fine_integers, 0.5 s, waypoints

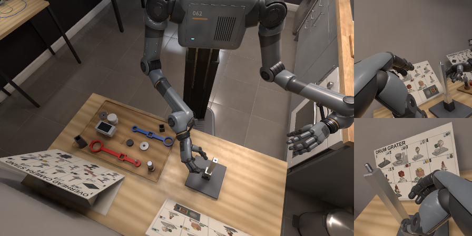R 590 7 171, 29 79 -54, 94 -33 3, 42, tips 17 18 123, 26 76 124, 6 76 125, -13 40 67. L 494 353 279, 15 -73 -67, -68 41 -61, 96, tips 17 13 122, 29 -106 123, 6 -107 125, -18 -107 121. Base. Camera 842 -93 976, -51 -3 -86, -8 100 1
58998,719,17134,-19271,-13821,-10727,4159,1675,1763,12335,2618,7579,12433,560,7565,12476,-1309,4009,6659,49397,35308,27866,10887,-24931,11906,9600,1687,1268,12195,2906,-10601,12348,560,-10693,12458,-1799,-10700,12100,0,0,0

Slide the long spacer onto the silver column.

58714,-370,18310,-19248,-13836,-10719,4179,1684,1734,12337,2652,7584,12431,560,7556,12443,-1319,4009,6603,49375,35338,15666,10892,-24929,11902,9600,1684,1266,12195,2906,-10601,12348,560,-10693,12459,-1799,-10701,12100,-15,-1,1
